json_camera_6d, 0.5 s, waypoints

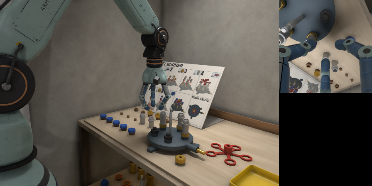R 55 48 815, 0 97 25, -87 -12 47, 39, tips 0 -27 147, 24 14 147, -24 14 147. Camera 379, 0 -97 -23
{"arm": {"position": [0.055, 0.048, 0.815], "rotation": [-0.487, 0.216, -0.846, -0.873, -0.117, 0.473], "gripper": 0.039, "thumb": [0.000, -0.027, 0.147], "index": [0.024, 0.014, 0.147], "middle": [-0.024, 0.014, 0.147]}}

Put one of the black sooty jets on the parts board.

{"arm": {"position": [0.056, 0.109, 0.781], "rotation": [-0.535, 0.183, -0.825, -0.845, -0.126, 0.520], "gripper": 0.040, "thumb": [0.000, -0.028, 0.147], "index": [0.024, 0.014, 0.146], "middle": [-0.024, 0.014, 0.147]}}
